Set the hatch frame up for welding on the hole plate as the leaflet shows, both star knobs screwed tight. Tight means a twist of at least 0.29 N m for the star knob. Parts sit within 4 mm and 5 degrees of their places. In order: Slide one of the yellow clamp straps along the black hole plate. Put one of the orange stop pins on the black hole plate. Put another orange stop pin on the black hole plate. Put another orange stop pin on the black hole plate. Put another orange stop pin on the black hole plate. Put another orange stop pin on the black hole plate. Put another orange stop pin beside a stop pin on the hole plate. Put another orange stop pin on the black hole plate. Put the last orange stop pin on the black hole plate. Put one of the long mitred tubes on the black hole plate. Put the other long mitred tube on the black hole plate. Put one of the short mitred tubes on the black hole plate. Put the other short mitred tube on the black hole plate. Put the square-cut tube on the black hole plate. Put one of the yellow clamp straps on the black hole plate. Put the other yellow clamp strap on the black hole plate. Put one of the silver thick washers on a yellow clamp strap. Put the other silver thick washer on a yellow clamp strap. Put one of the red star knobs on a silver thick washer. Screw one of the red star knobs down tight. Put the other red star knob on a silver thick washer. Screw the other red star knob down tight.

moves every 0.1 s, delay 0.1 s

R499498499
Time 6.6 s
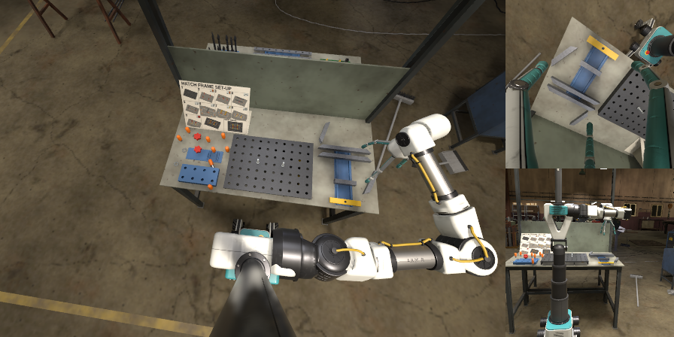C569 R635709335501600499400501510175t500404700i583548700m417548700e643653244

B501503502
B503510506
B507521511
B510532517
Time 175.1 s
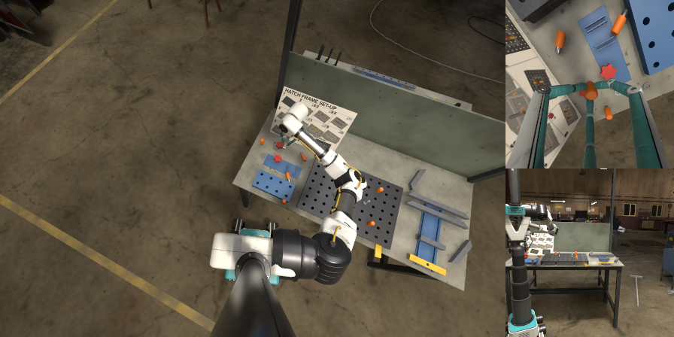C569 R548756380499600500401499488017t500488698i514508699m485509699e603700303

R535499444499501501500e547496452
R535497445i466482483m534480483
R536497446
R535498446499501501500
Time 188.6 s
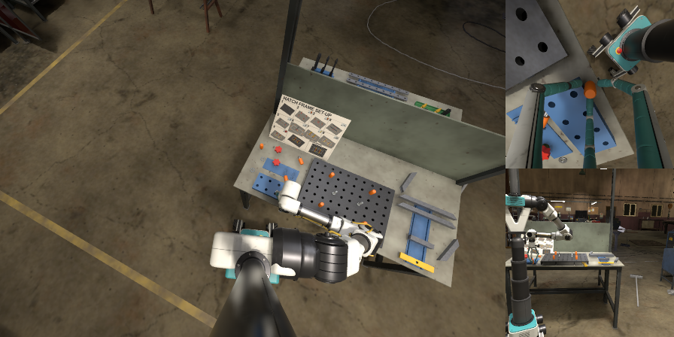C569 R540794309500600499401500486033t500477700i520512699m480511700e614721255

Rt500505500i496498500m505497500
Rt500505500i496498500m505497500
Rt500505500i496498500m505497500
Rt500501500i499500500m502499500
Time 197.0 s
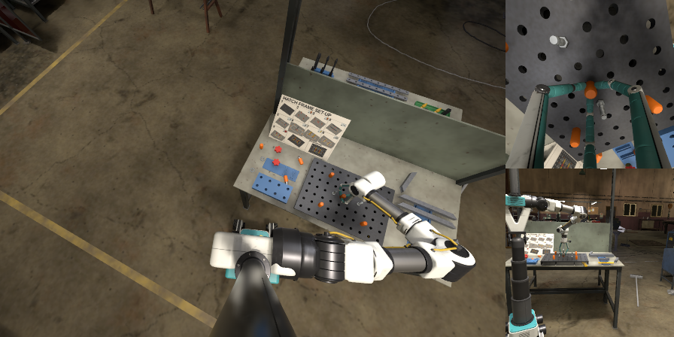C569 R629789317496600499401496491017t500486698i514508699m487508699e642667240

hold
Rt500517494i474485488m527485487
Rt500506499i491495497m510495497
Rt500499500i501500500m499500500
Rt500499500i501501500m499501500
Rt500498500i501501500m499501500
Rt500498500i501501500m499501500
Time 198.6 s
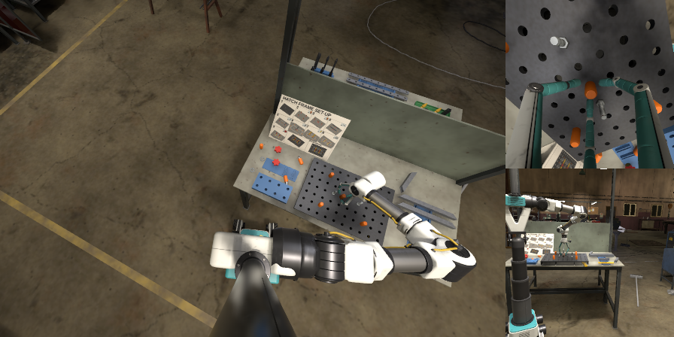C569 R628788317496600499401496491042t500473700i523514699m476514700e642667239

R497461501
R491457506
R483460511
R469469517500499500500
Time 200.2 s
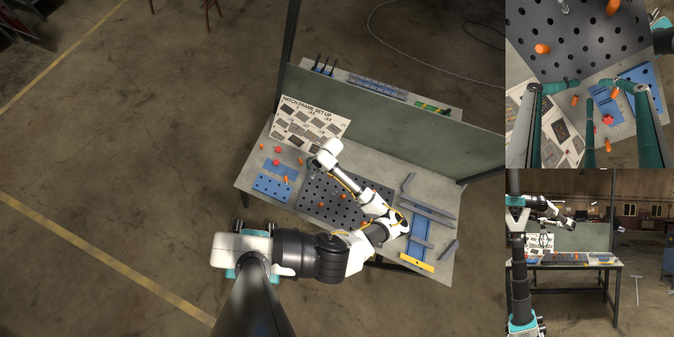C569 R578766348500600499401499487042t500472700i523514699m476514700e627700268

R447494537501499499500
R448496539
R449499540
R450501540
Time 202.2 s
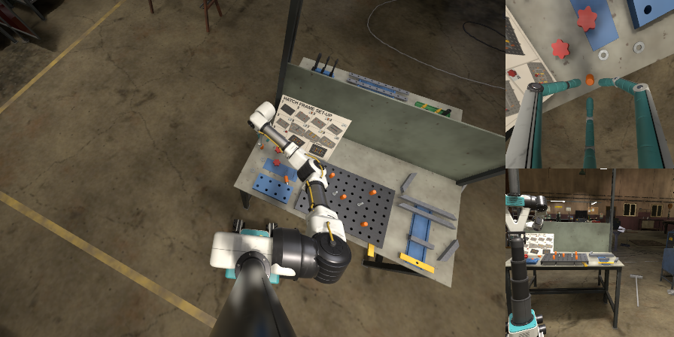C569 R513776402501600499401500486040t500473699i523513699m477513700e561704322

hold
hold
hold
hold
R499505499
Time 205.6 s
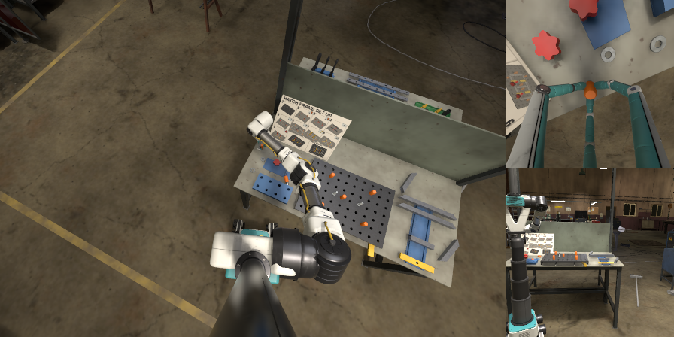C569 R512794402501600499401501486018t500486699i513508699m486508699e554707320

R502459499
R508456494t500522492i474483488m528483487
R516458487t500524490i470482485m532481484
R528465478500501500500t500527489i467480483m535479482
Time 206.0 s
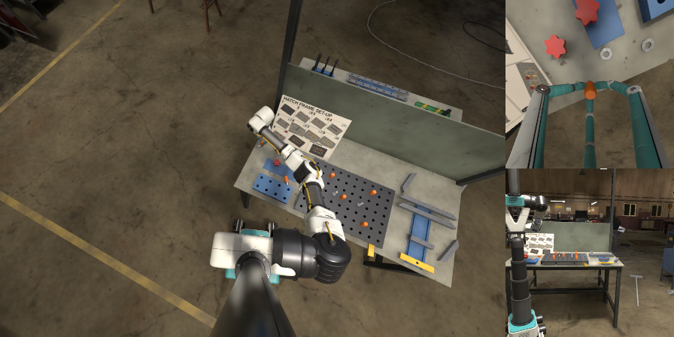C569 R514782402501600500401501486018t500486699i513508699m486508699e561706320

R538472471e552505484
R545478466t500526490
R549480464
R550482463499501500500
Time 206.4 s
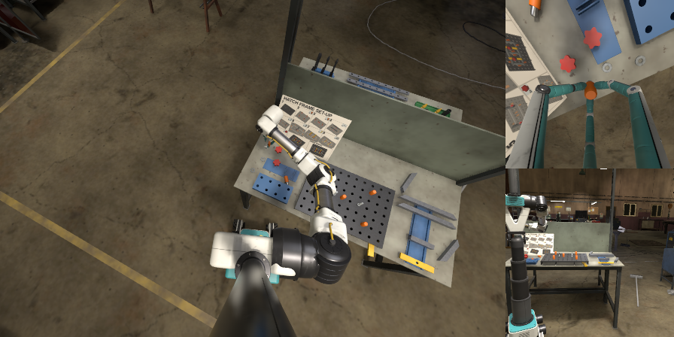C569 R524773395501600500401501487017t500486699i513509699m486509699e574708316

R551483464
R552484464
R552485463
R552487463499501500500
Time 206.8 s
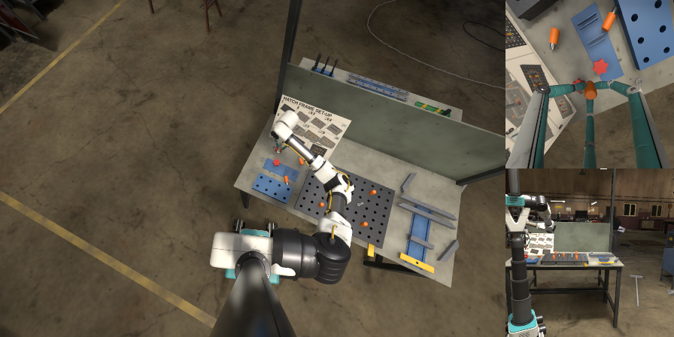C569 R541768383500600500401500488017t500486699i513509699m486509699e591709306

R551488463
R552491463
R554495463
R554498465
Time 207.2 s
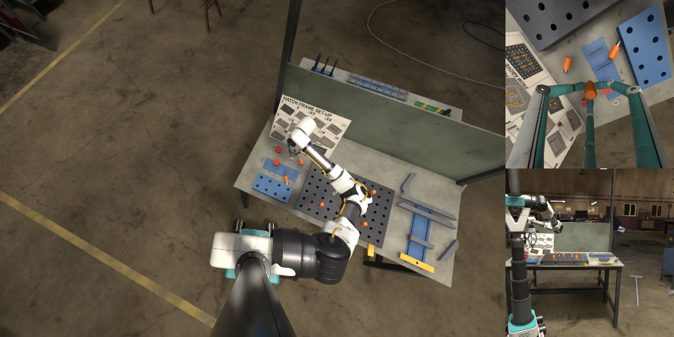C569 R558765371500600500401500489017t500486699i513509699m486509699e606708294

R553499466
R552498466499501500500
R552497464
R553496462
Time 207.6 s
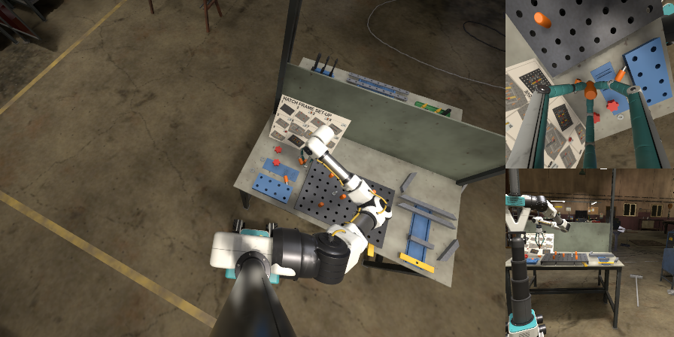C569 R577765359500600499401500489017t500486699i513509699m486509699e622702276

R553497461
R553497461500501499500
R552497463
R553496465
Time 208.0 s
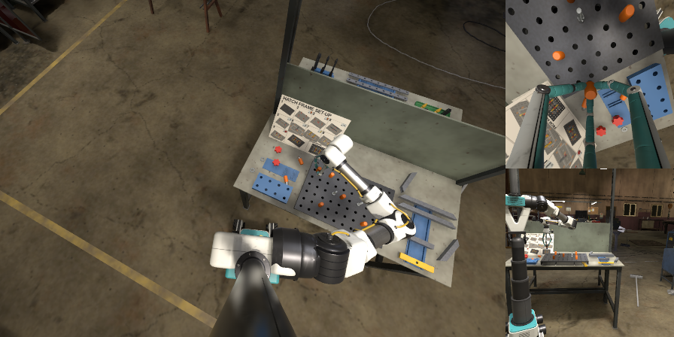C569 R593765348500600499401500490017t500486699i513509699m486509699e631694264

R553496465499501500500
R554497464
R554499463
R552501462500501501500t500525490i467479482m535479481
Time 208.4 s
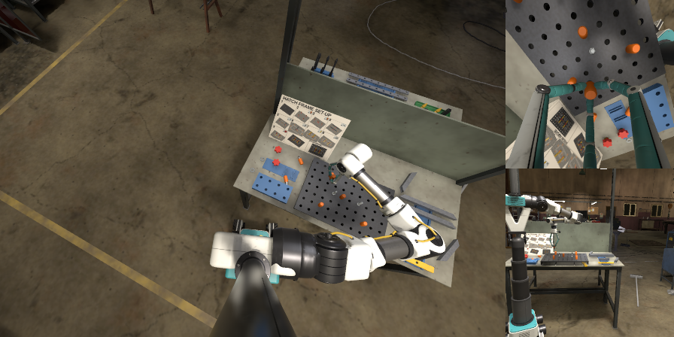C569 R612764335500600499400500491017t500487699i513509699m486509699e640675247

R549501461
R545501459500500502500
R541503458500500502500
R534509462500500502500
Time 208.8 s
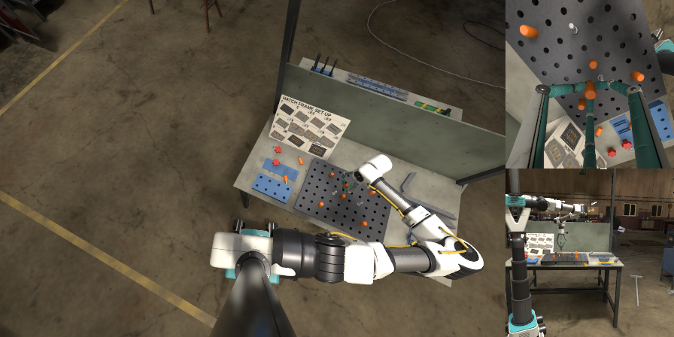C569 R628766323498600499400498491017t500486699i513508699m487508699e642654238

R527515468500500502500
R519522477
R513526484
R508527489
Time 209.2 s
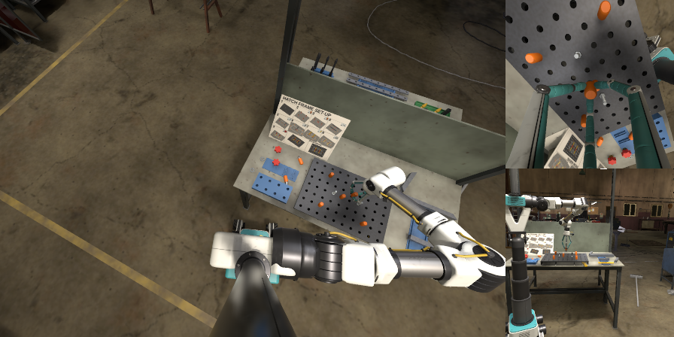C569 R636770314496600499400496491017t500486699i513508699m487508699e642647236

R504524493
R501519496
R500514498
hold
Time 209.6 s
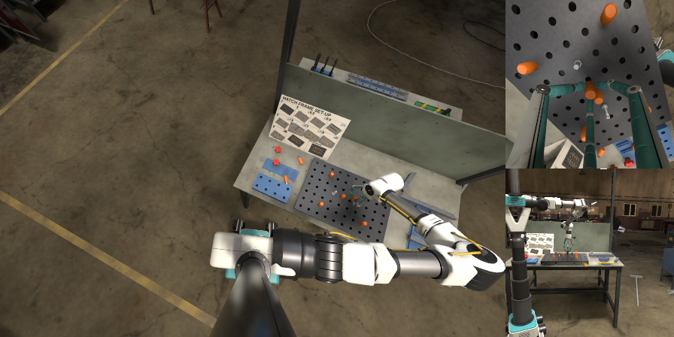C569 R639780311496600499400496491017t500486699i513508699m487508699e642652237

hold
hold
hold
R499501499501500499500
R499503500
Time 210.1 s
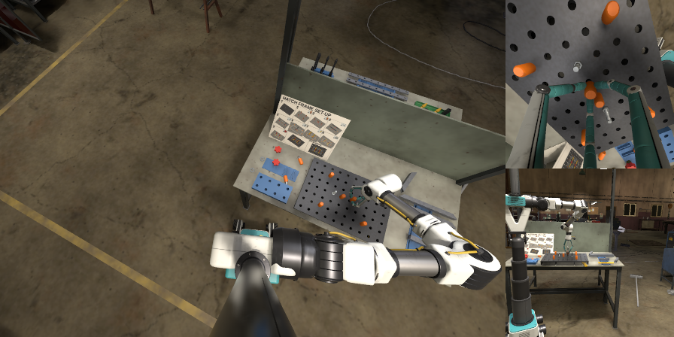C569 R639781311496600499400496491017t500486699i513508699m487508699e642653237

R499504500
R499504500
hold
R499501499
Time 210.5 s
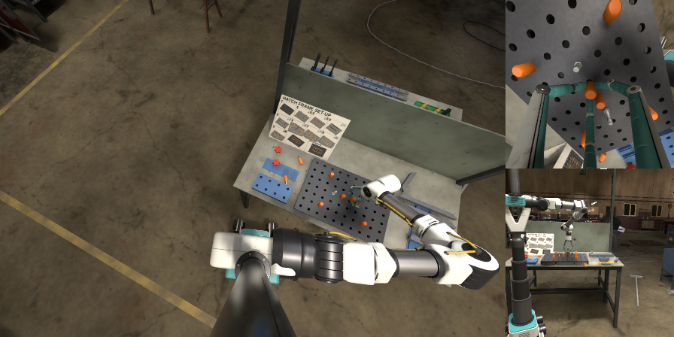C569 R639783312497600499400497491017t500486699i513508699m487508699e642654237

hold
Rt500524491i466480482m534478482
hold
hold
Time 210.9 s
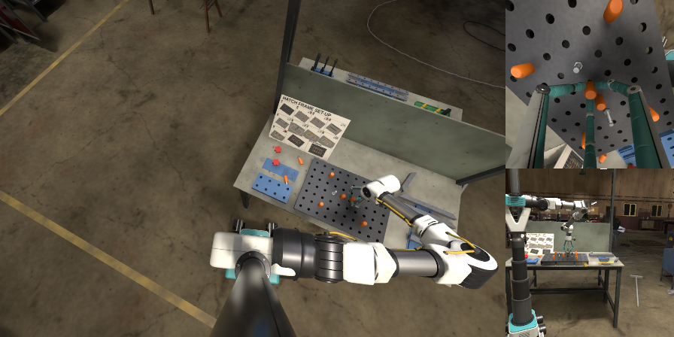C569 R639784312497600499400497491017t500486699i513508699m486508699e642655237

hold
R498499500
hold
R498500500
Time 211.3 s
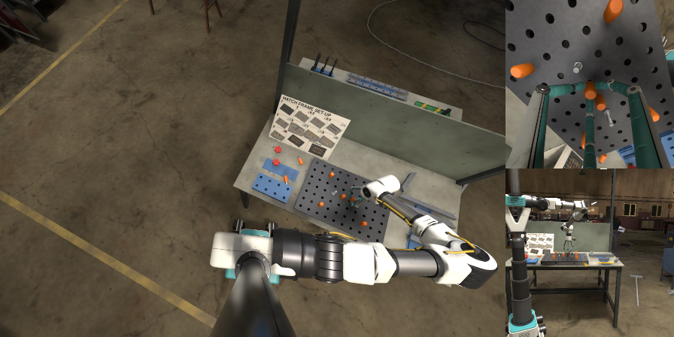C569 R639784312497600499400497491017t500486699i513508699m486508699e642655237

R498500500
R498501499
R498502499
R499503498
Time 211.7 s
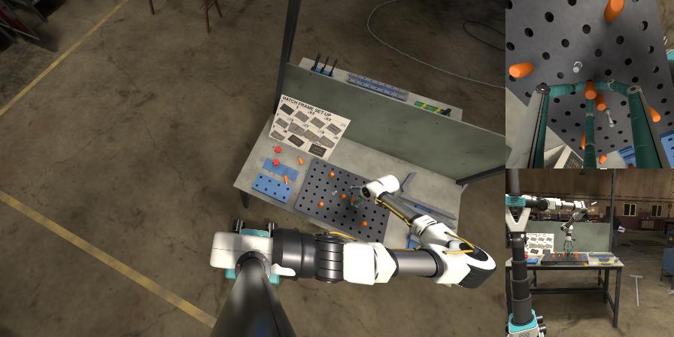C569 R639785312497600499400497491017t500486699i513508699m486508699e642656237

R499504498
R500504498m535479481
R499504499
R499504500
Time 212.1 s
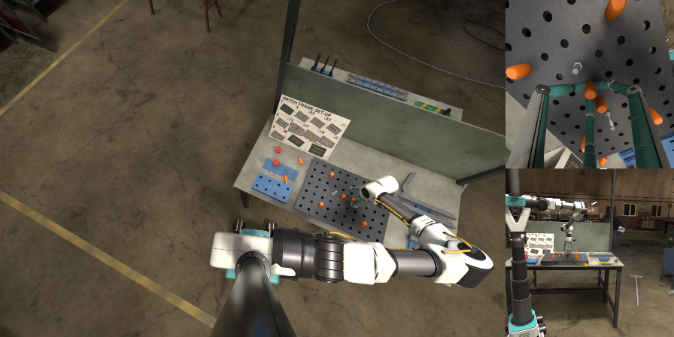C569 R639786312497600499400497491017t500486699i513508699m486508699e642657238

R498504500
R498504500
R498504499
R499503499
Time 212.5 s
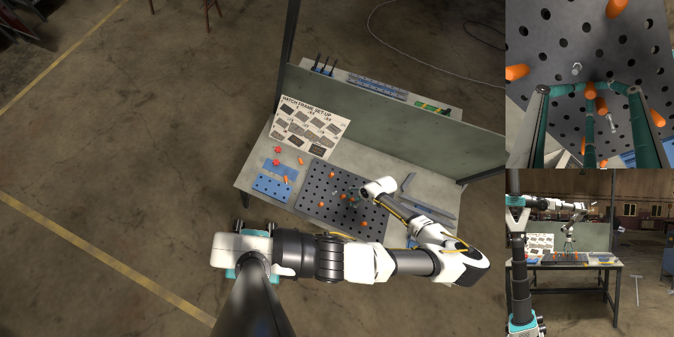C569 R639788312497600499400497491017t500486699i513508699m486508699e642659238

R499502499
R499501499
R499501499
R499502499
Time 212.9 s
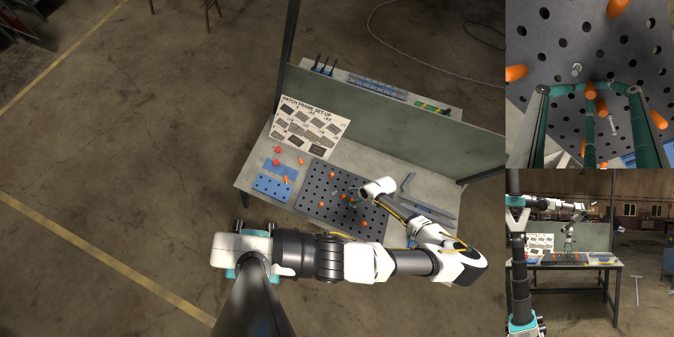C569 R639789312497600499400497491017t500486699i513508699m486508699e642660238

hold
hold
R499498499
hold
hold
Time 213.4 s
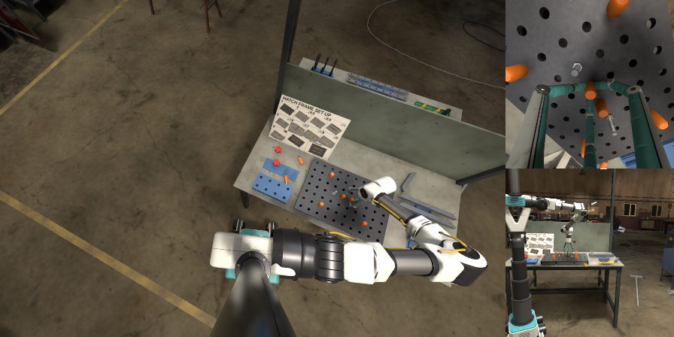C569 R640789312497600500400497491017t500486699i513508699m486508699e643660238

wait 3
Rt499524491i466479481
hold
Rt499522492i468480483m534480483
Rt500511496i484490493m517490493
Rt500500499i500500501m500500501
Rt500499500i501501500m499501500
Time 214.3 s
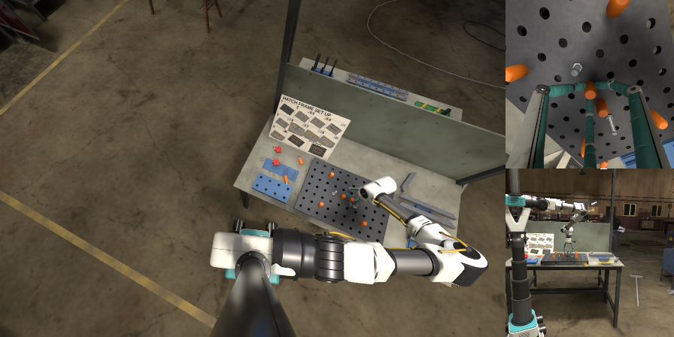C569 R640789312497600499400497491018t500486699i513508699m486508699e642660238

Rt500499500i501501500m499501500
Rt500498500i501501499m499501499
Rt500497500i502501500m498501500
Rt500491501i508504500m492504500
Rt500491501
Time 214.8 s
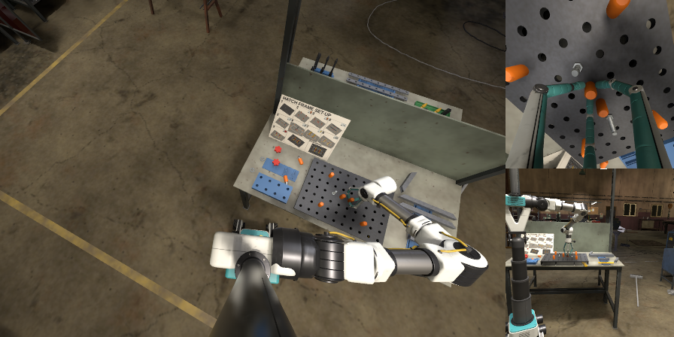C569 R640789312497600499400497491024t500482699i516510699m483510699e642660238

hold
Rt500497500
Ri501500500
hold
hold
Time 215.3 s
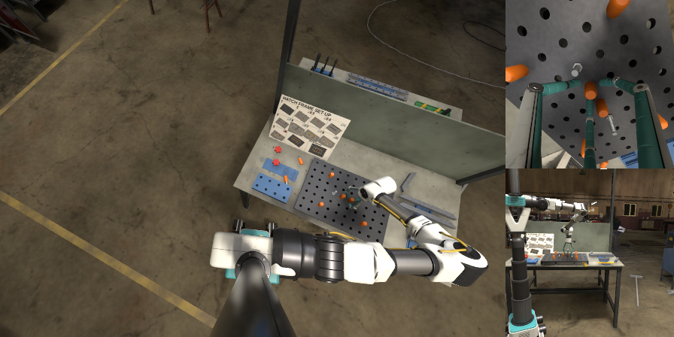C569 R639789312497600499400497491042t500473700i523514699m476514700e642660238

R498493499
R498486499
R497474500
R496465502
R488461505498499500500
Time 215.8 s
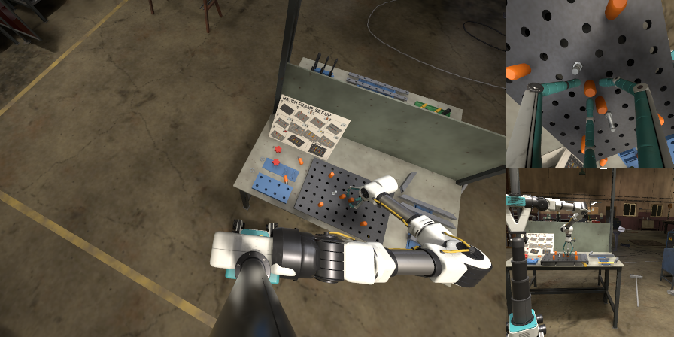C569 R639785312497600500400497491042t500473700i524514699m476514700e642655237

R480463509496497501500
R466473516493494501500
R455483521491492501500
R447490527489491501500
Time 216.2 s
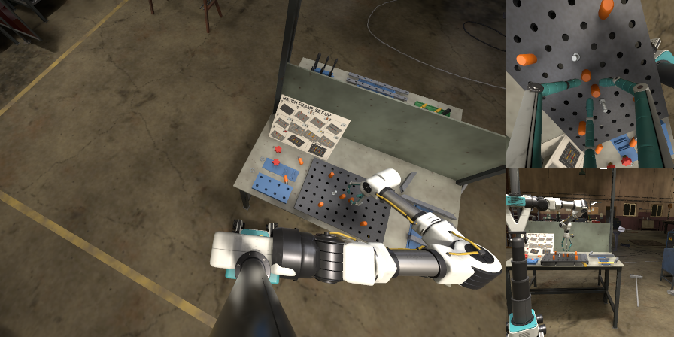C569 R634775315497600496401496489042t500473700i524514699m476514700e642654238

R443493530488490501500
R441494531487490501500
R440494531487490501500
R440495530487490501500
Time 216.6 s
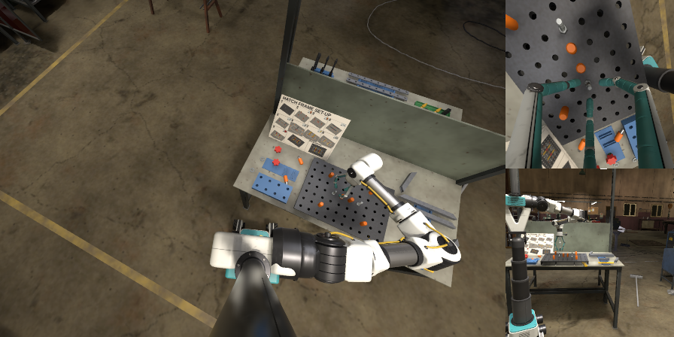C569 R614772324496598481403492478042t500473700i524514699m476514700e637684252

R439496529488490501500e468547561
R440499528488489501500e468530564
R440501528487489501500m501499500e469514568
R441504529487489500500e468503572
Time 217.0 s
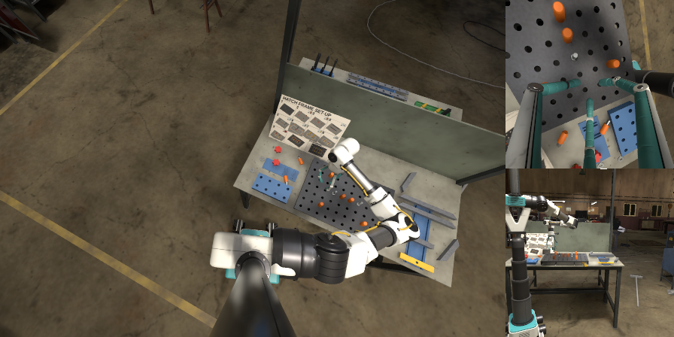C569 R595772333497594467406486468042t500473700i524514699m476514700e627697272

R442507530487489500500t500501500e465495573
R443509530487489501500i499499500e461490573
R443510528487489501500m501500500e455486571
R442510527487489501500e449483570
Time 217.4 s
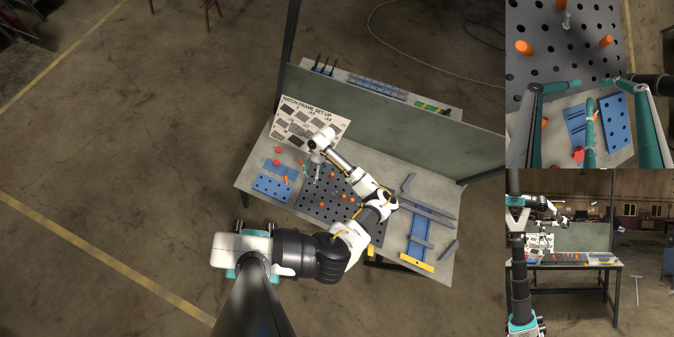C569 R577774341501588453411479459040t500474700i523513699m477513700e614694296

R442510527488489501500e442481567
R446513525489490501500e437483560
R451516522491492501500
R462522518493494501500e440503534
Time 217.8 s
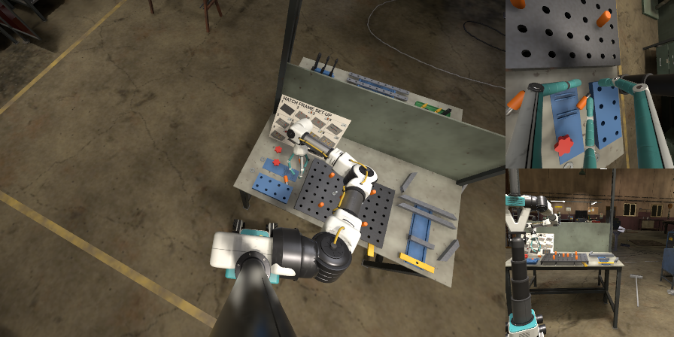C569 R561777348506581442416472453039t500474700i523513699m478513700e600690312

R472526513496496500500
R481527509497497500500
R487525507
R490520504499498500500
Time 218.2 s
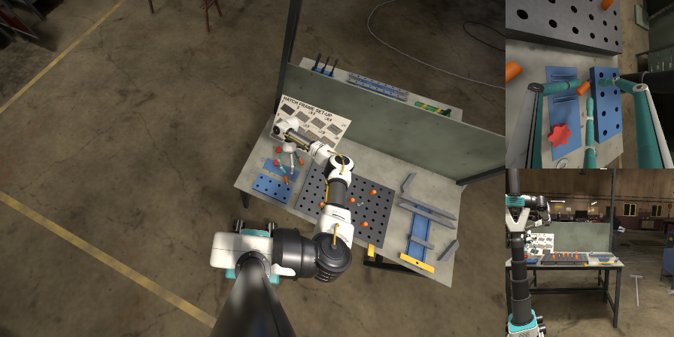C569 R552785353509576436419468450039t500474700i523513699m478513700e582692322

R492515503
R494509501
hold
hold
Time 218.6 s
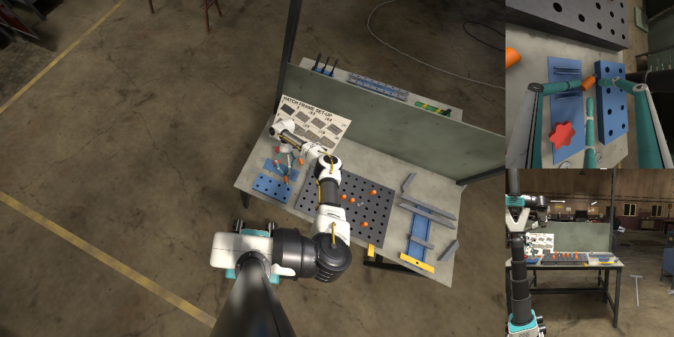C569 R549791354510576435420467450039t500474700i523513699m478513700e574695323

hold
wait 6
R500499498t500501500i499500500m501499500
R500501496
R500503495
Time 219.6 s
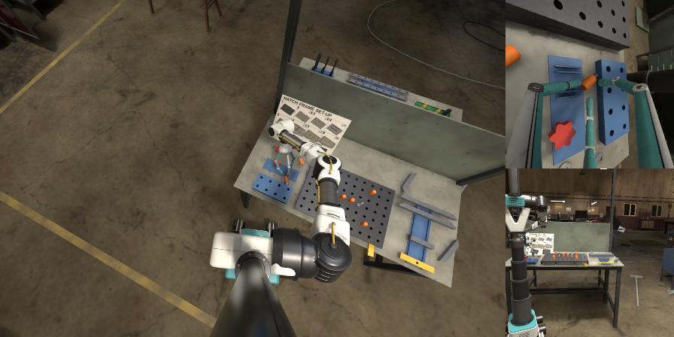C569 R549791354510576436420468449039t500474700i523513699m478513700e574696323

R500504494499499500500
R500504494
R500504494
R500504493
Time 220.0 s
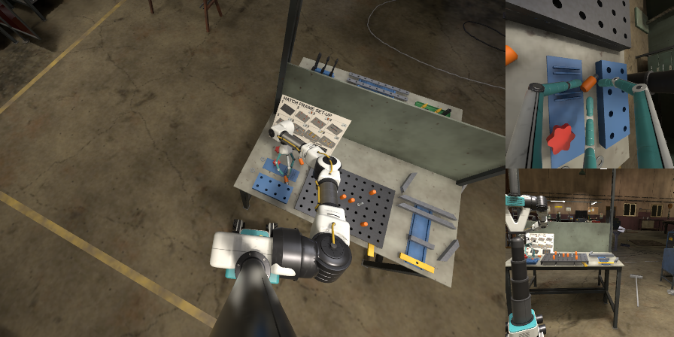C569 R549793353511575435420467449037t500475700i522513699m479512700e574697323

R500504493
R499504493500499500500
R499504494t500501500i499499500
R499505495
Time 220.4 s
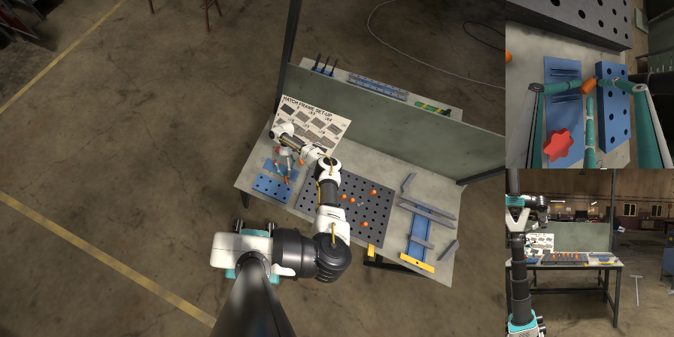C569 R549795351511575435421467449037t500475700i522513699m479512700e575698322

R499506496
R499506496
R499506496
R499506497
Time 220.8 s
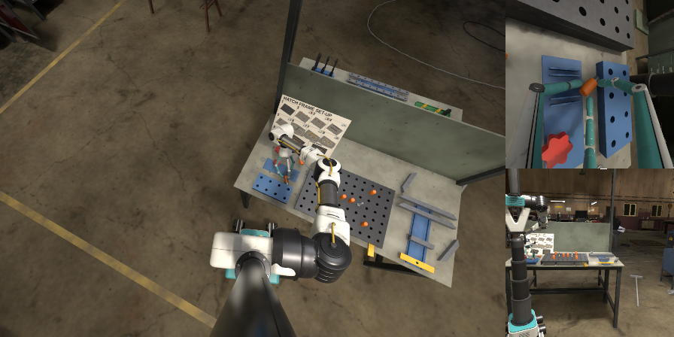C569 R549797350511575435421467448036t500476700i521512699m479512700e574699321

R500506497
R500505497
R500503498
R499501498
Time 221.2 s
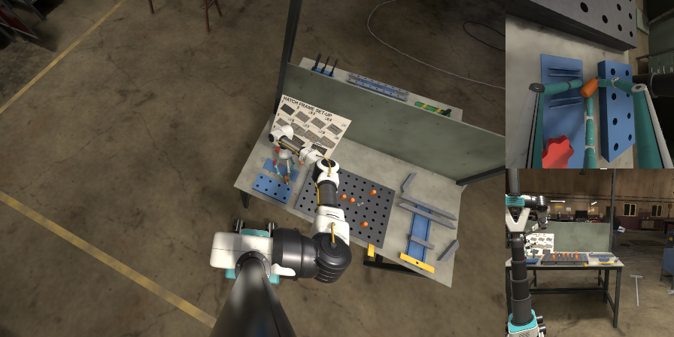C569 R550799349511575435421467448036t500476699i521512699m479512700e574700321

Rt500499500
hold
Rt500498501
hold
Rt500497501
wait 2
R497500497t500496501
R497500496
R497500495
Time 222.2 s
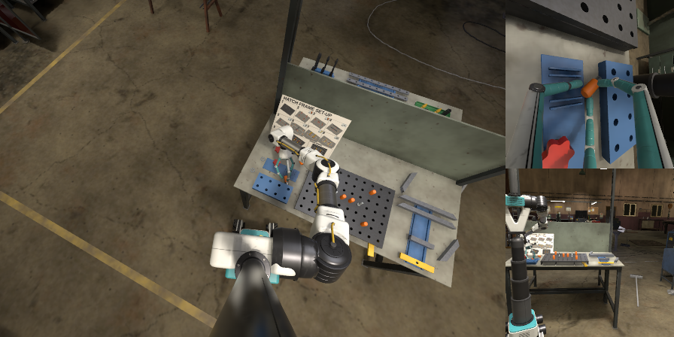C569 R550799350512575435421468448035t500476699i521512699m479512700e574700321

hold
hold
hold
Rt500499501m501499500
